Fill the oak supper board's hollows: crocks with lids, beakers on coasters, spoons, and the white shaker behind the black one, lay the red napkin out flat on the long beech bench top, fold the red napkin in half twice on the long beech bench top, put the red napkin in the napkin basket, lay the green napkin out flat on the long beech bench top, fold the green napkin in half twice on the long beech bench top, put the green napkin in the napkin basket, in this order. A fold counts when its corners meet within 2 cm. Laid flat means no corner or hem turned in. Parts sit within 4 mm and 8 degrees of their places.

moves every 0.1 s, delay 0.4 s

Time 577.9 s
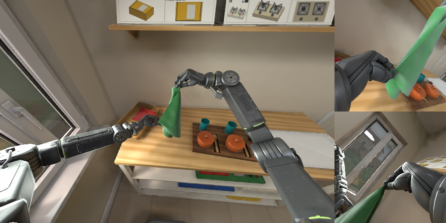C543 R512559355421560512441420512000t510534606i520540605m504542607r492536547l482535543e589586289 L487612350592539504496521402000t512464603i519455604m504457603r491464547l482465543e393580276 E504542

R518512507499519498500 L492488511514499514500
R518513508499519498500 L493487513514498514500
R518513509499519498500 L495486514514498514500
R519513510499519498500 L497485516514498515500
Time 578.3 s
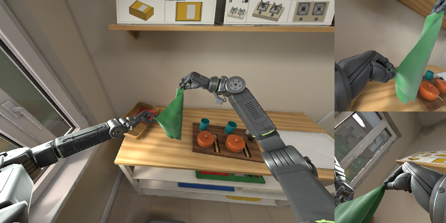C543 R517563358426562527444421525000t510534606i520540605m504541607r492536547l482535543e597587284 L483609354585552510491533406000t512464603i519455604m504457603r491464547l482465543e393582274 E504542

R520513512499519498500 L498484517514498515500
R519513512499519498500 L499483518514498514500
R518513513499519498500 L501483518514497514500
R517511515499519498500 L501481520514496514500
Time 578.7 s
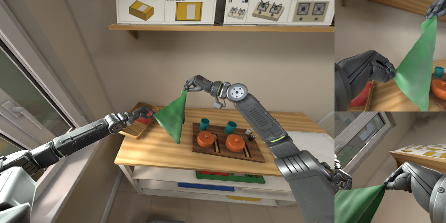C543 R523567362435564540448423538000t511535606i520540605m504541607r492536547l482535543e603585279 L480605359575563520486544411000t512464603i519455604m504457603r491464547l482465543e394585274 E504542

R517511517499519498500 L503480521515495514500
R516510519499519498500 L503478523515494513500
R515511520499519498500 L504478523514493513500
R513511521499520498500 L503477524513492512500
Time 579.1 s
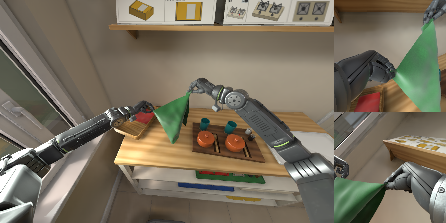C543 R529572367446566552456425549000t511535606i520540605m504541607r492536547l482535543e606585277 L479601365564570531480554418000t512464603i519455604m504457603r491464547l482465543e397586277 E504542

R512511521499520498500 L503477524513490512500
R509511522499520498500 L502476525512489511500
R506511522499520498500 L501476526511487511500
R503511520499519498500 L499477525510487510500
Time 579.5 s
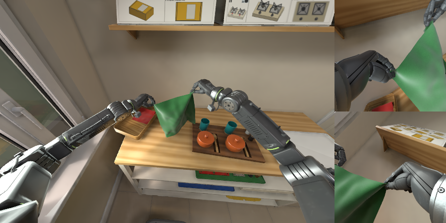C543 R534575373458568560464426558000t511535606i520540605m504541607r492536547l482535543e602590277 L480594373551573545476562426000t512465603i519455604m504458603r491464547l482465543e402587282 E504542

R500511517499518498500 L497480522508487509500
R498511513499515499500 L496484516506488507500
R497510509499512499500 L496488511504490505500
R497507505 L497492506
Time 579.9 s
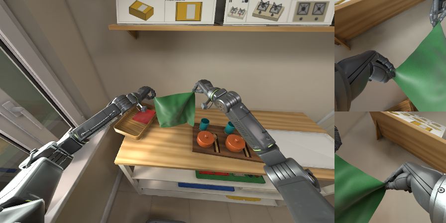C543 R537579381472569567476428565000t511535606i520540605m504540607r492536547l482535543e592597280 L480587382536573559476568431000t513465603i519455604m504458603r491464547l482465543e409589287 E504542

hold
hold
hold
hold
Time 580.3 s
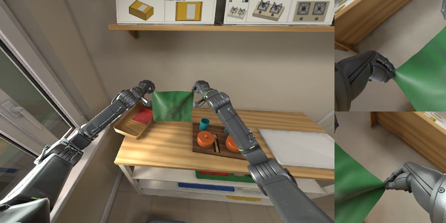C543 R537583385484570569485429569000t511535606i520541605m504540607r492536547l482535543e584601281 L478583387522571567479570432000t513465603i519455604m504458603r491464547l482465543e414590289 E504542

hold
hold
hold
hold
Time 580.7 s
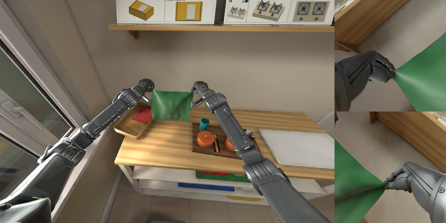C543 R537583386485570570486429569000t511535606i520541605m504540607r492536547l482535543e583601281 L477582388521571568480571432000t513465603i519455604m504458603r491464547l482465543e414590290 E504542

hold
hold
hold
hold
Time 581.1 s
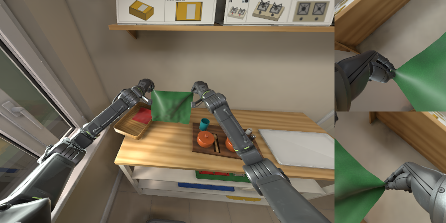C543 R537583386486570569486429569000t511535606i520541605m504540607r492536547l482535543e583601281 L477582388521571568480571432000t513465603i519455604m504458603r491464547l482465543e414590290 E504542

hold
hold
hold
hold
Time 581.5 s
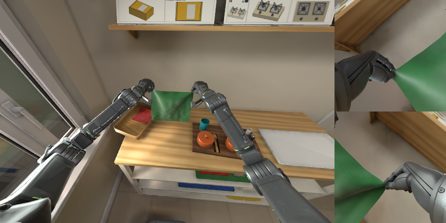C543 R537583386486570569486429569000t511535606i520541605m504540607r492536547l482535543e583601281 L477582388521571568480571432000t513465603i519455604m504458603r491464547l482465543e414590290 E504542

hold
hold
hold
hold
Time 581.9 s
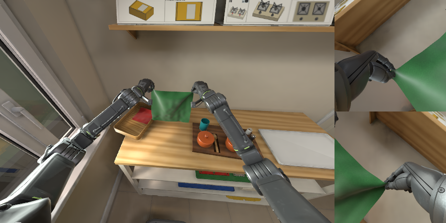C543 R537583386486570569486429569000t511535606i520541605m504540607r492536547l482535543e583601281 L477582388521571568480571432000t513465603i519455604m504458603r491464547l482465543e414590290 E504542

hold
hold
hold
hold
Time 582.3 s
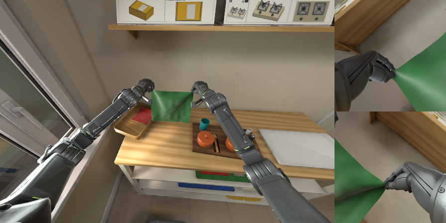C543 R537583386486570569486429569000t511535606i520541605m504540607r492536547l482535543e583601281 L477582388521571568480571432000t513465603i519455604m504458603r491464547l482465543e414590290 E504542

hold
hold
hold
hold
